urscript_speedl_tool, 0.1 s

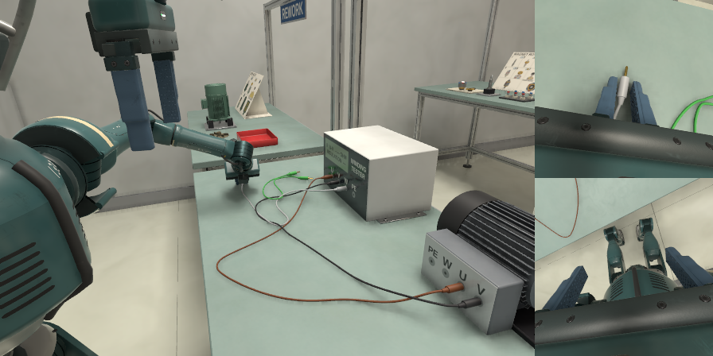R -126 77 370, 0 100 0, 3 0 -100, 110. L -120 453 1107, -12 71 69, 99 1 17, 20. Base. Camera 469, -2 38 93, 100 6 0

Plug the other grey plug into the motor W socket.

speedl(in_tool([0.000, 0.000, 0.000, 0.00, 0.00, 0.00]), a=5) # right
rq_move(0) # right
speedl(in_tool([0.000, 0.009, 0.000, 0.00, 0.00, 0.00]), a=5) # left
rq_move(255) # left
set_base([0.000, 0.000, 0.00])
